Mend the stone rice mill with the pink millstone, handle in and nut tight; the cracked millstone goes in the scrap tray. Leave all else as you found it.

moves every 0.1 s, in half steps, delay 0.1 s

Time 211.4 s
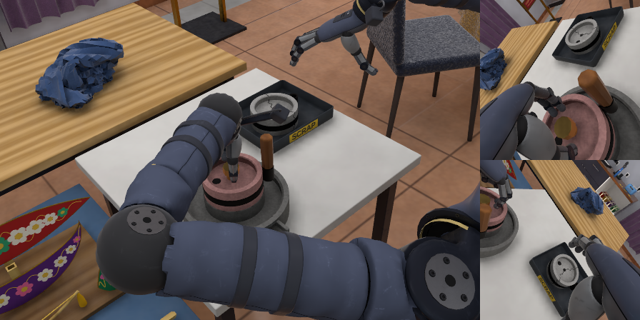C541 R536634473500600500407500538096t515464607i521629607m504630608r487631604l469625584e633611484 L481659433500600500514500401050t516486624i524421625m506421625r490461564l479461557e464601331

L500444500t499500500r500499502l500500502
L502442499500504500500e508476497
L506444501500506500500
L518450505500512500500
L531456509500518500500
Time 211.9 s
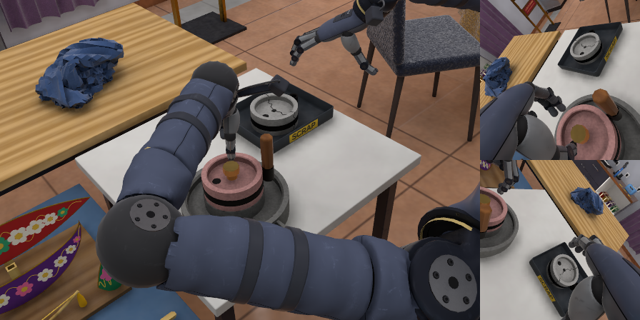C541 R536634473500600500407500538096t515464607i521629607m504630608r487631604l469625584e633610484 L482645433500600500510500400050t515486624i524421625m506421625r490460566l479461559e465596330

L543470513500522500500
L551484513499524498500
L555498513499524498500
L552506512500520500500e506492525
L541506509500514500500
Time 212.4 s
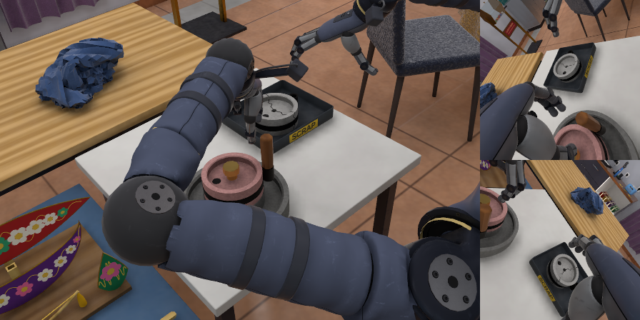C541 R536634473500600500407500538096t515464607i521629607m504630608r487631604l469625584e633610484 L495639436500600500489500401050t515486624i524421625m506421625r490460566l479461559e466594336

L528502506500508500500
L514500503
L503500501
hold
hold
Li500499500
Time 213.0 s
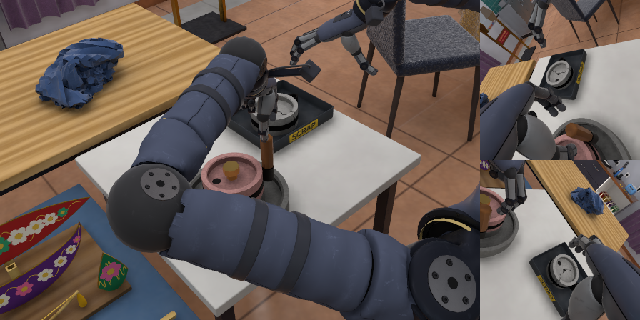C541 R536634473500600500407500538096t515464607i521629607m504630608r487631604l469625584e633611484 L500640438500600500484500401050t515486624i524421625m506421625r490460566l479461559e467593339

Lt500503501i499495501m500505498
Lt500512501i497486501m499521487
L500500500500502500500t500520500i494479499m499532469
Lt500521498i494480497m500526460
Lt500515497i495488497m501513469
Lm501504484
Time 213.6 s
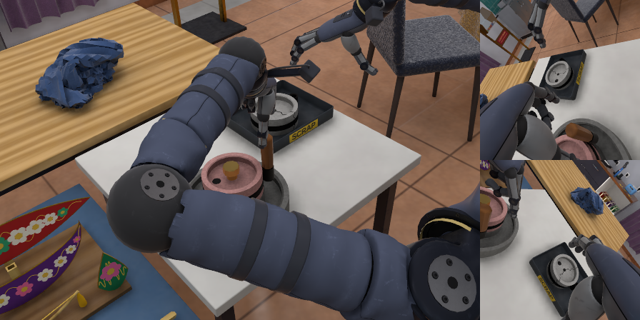C541 R536634473500600500407500538096t515464607i521629607m504630608r487631604l469625584e633611484 L500640438500600500483500401067t515507624i517397624m506455587r490460566l479461559e467593339

Lm500502493
Lt500501500m500500495
hold
hold
hold
hold
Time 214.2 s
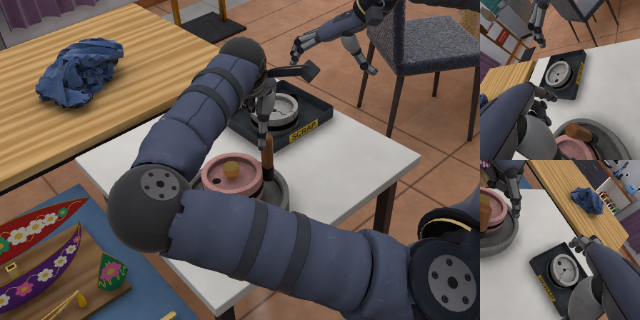C541 R536634473500600500407500538096t515464607i521629607m504630608r487631604l469625584e633611484 L500640438500600500483500401072t515512623i516395623m506456575r490460566l479461559e467593339

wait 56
L500506500t500496501i499503501
L500514500t500485502i499517502
L502522499t500483502i499518502
L502526499t500487500i500514500
L503528501t500490500i500511500
L503528501t500490500i500505500
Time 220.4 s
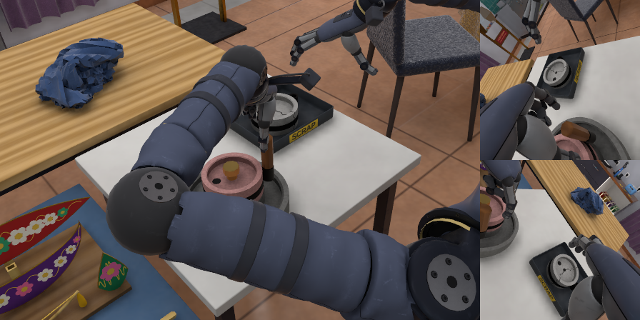C541 R536634473500600500407500538096t515464607i521629607m504630608r487631604l469625584e633611484 L500644438500600500483500401046t515496625i515413625m506456575r490460566l479461559e466594339

L502522499t500495500i500505500
L499514498t500497500i500504500
L500506500t500498500
L500502500t500497500
Lt500497500
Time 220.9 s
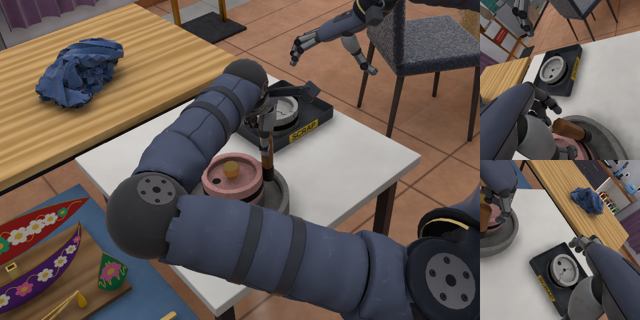C541 R536634473500600500407500538096t515464607i521629607m504630608r487631604l469625584e633611484 L500649438500600500483500401034t515487625i515422625m506456575r490460566l479461559e465596340

Lt501493499i501509499m500500499r500500499l500500499
Lt500497500i500504500r499500500l500500501
Lt500496500i500505500l500500501
Lt500496500i500503500m500500501r500500501
Li500505500m500500501
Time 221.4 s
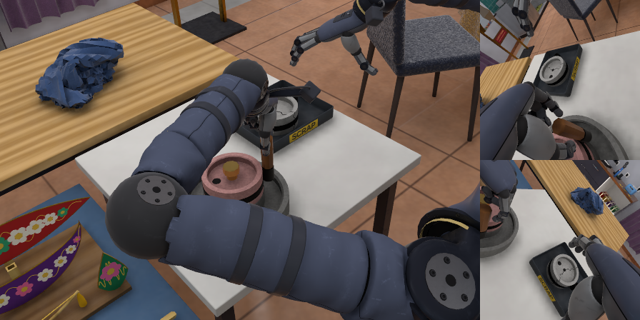C541 R536634473500600500407500538096t515464607i521629607m504630608r487631604l469625584e633611484 L500650438500600500483500401024t515481625i515427625m506456574r490460566l479461560e465596340

Lt500496500i500505500
Lt500496500i500504500
Lt500496500i500505500
Lt500496500i500505500
Lt500496500i500505500
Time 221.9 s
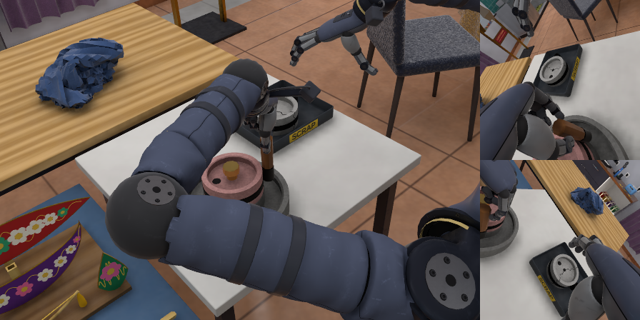C541 R536634473500600500407500538096t515464607i521629607m504630608r487631604l469625584e633611484 L500649438500600500483500401015t515475624i515434625m506456574r490460566l479461560e465596340

Lt499496500i500505500
Lt500491498i501509497m500500499r500500499l500500499
Lt502479493i504521492m500500497r500500497l501500497
Lt504468487i506531485
Lt504466485i506532484m500500497r500500497l501499497
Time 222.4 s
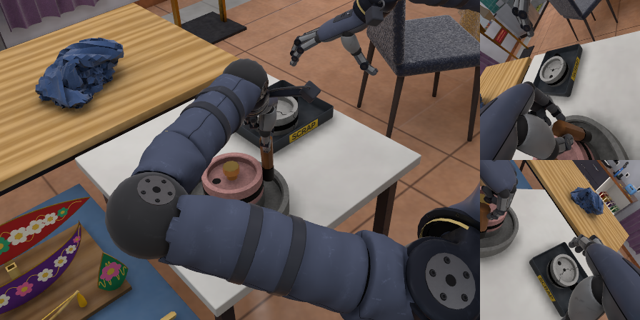C541 R536634473500600500407500538096t515464607i521629607m504630608r487631604l469625584e633611484 L500649438500600500483500401010t515472624i517438625m506456573r490460564l479461558e465596340

Lt504465485i505534483m500500497r500500497l501500497
Lm500500497r500500497l500500498
Lt504465484i507535482m500500497r500500497l500500498
Lt505464483i507536481m500500497r500500497l500500498
Lm500500497l500499498
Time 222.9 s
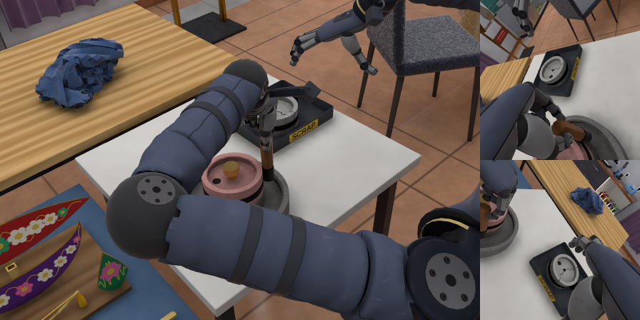C541 R536634473500600500407500538096t515464607i521629607m504630608r487631604l469625584e633611484 L500649438500600500483500401009t515470624i516438625m506456568r490460560l479461554e465596340

L500500500m500500497r500499498l500499498
L500504500m500500497r500499498
L500508500
L500510500m500499498r499499499l500499499
L500514500e500498500
